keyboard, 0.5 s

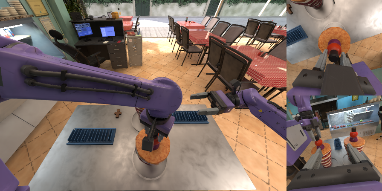R 245 336 283, -99 17 -1, -1 0 100, 80. L 42 362 157, 0 100 0, 85 0 -53, 44. Base. Head 0 45. Camera 722, 0 70 71, 100 0 0

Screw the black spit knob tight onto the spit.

L> d1 q57
